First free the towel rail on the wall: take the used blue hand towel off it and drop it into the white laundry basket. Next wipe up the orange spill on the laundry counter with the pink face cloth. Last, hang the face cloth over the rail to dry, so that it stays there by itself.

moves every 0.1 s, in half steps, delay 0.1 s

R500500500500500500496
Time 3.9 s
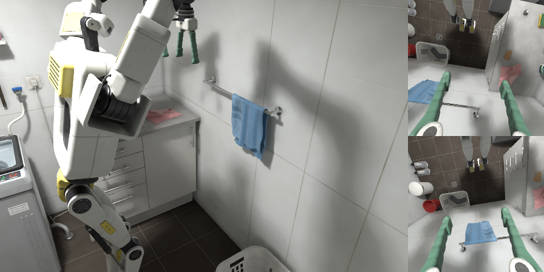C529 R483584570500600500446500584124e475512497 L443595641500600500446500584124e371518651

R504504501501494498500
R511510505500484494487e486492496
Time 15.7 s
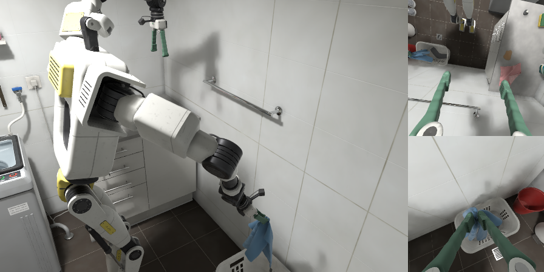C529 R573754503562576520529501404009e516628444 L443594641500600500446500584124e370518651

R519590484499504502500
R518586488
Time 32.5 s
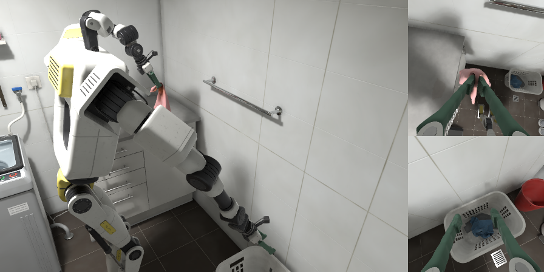C529 R580786499562577518528500404074e501658466 L438645665543586529555501416004e349562686

L583418498515502477500
L583420500514502479500
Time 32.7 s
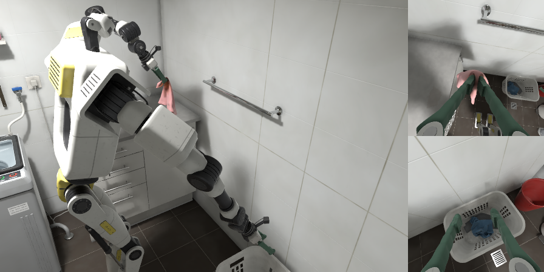C529 R580786499562576518528500404074e502658466 L447637664549581533555500416004e354556684

L583418500515500477500e541462478
L583418500515500477500e544464475
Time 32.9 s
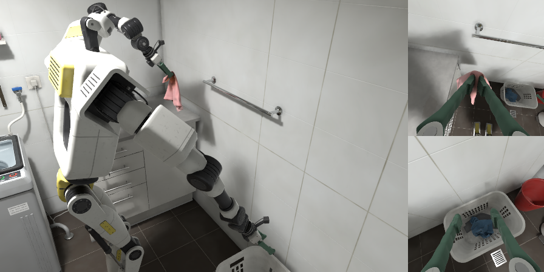C529 R580786499562577518528500404074e502658466 L456628664555575536554501416004e360553682

L583420500515500477500e542468476
L583420500515500477500e542470474
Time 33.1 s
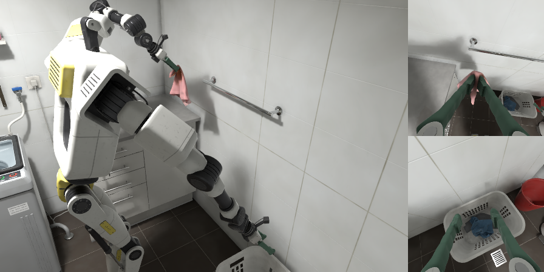C529 R580786499562577518528500404074e502658466 L465619664561568540554501416004e364548679

L582418497515500477500e540470474
L582418497515502477500
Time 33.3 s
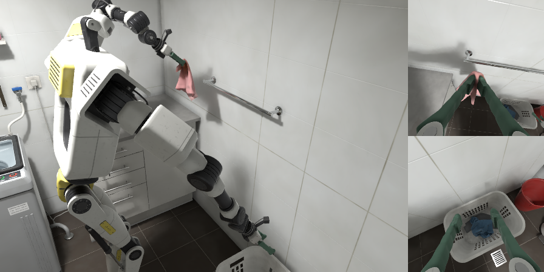C529 R580786499562577518528500404074e502658466 L475610664566561544555501416004e369545676

L582418497515502477500
L581422499514500479500
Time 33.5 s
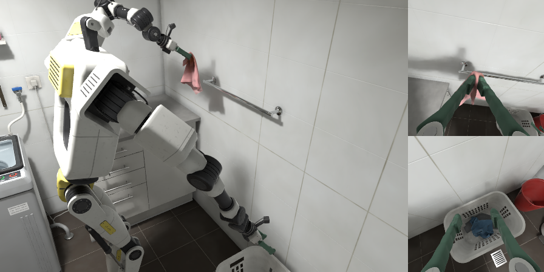C529 R580786499562576518528500404074e502658466 L484601664571553546554501416004e373542673

L583422500514500479500e543484472
L583432498512500480500e543486472
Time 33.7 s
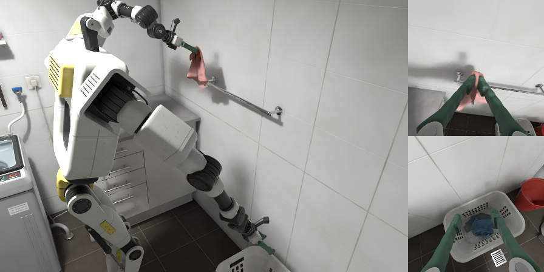C529 R580786499562577518528500404074e502658466 L493592664575545549554501416004e378540670

L585446498510500484500
L587462499508502488500e554516486
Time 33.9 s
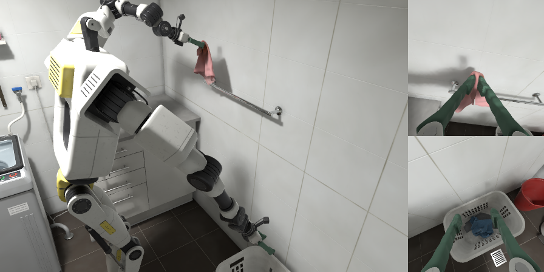C529 R580786499562577518528500404074e502658466 L502585664577538551555501416004e383539667

L589480501
L590490504501500496500
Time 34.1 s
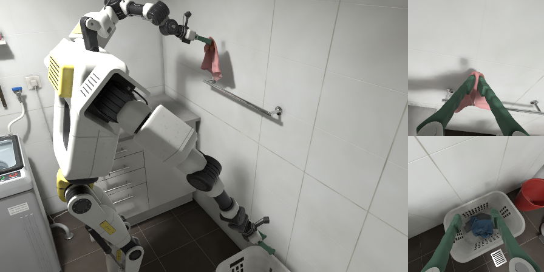C529 R580786498562577518528500404074e502658466 L511582664578535551554501416004e390539665

L587494501
L578500496
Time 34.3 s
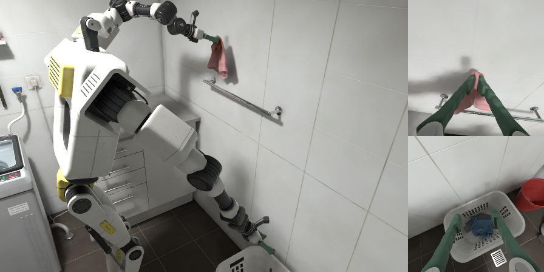C529 R580786499562577518528500404074e502658466 L522581664579534552555500416004e396541662

L563498498
L543500501
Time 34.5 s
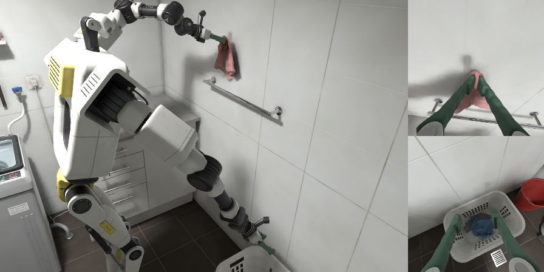C529 R580786499562577518528500404074e502658466 L530581664579534552555500416004e403543659

L524502502
L508502500
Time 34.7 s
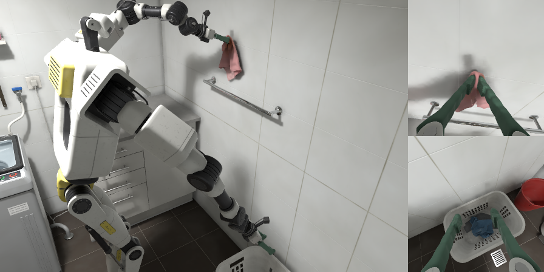C529 R580786499562577518528500404074e502658466 L534580664579534552555500416004e406544656

hold
hold
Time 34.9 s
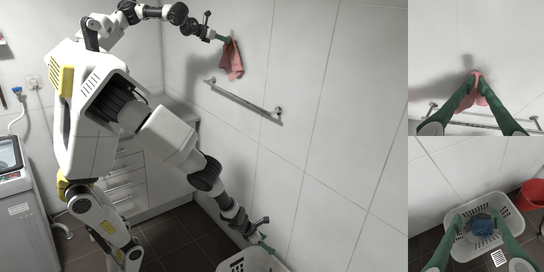C529 R580786499562577518528500404074e502658466 L534581664579534551554500416004e407545656

L500500500
hold
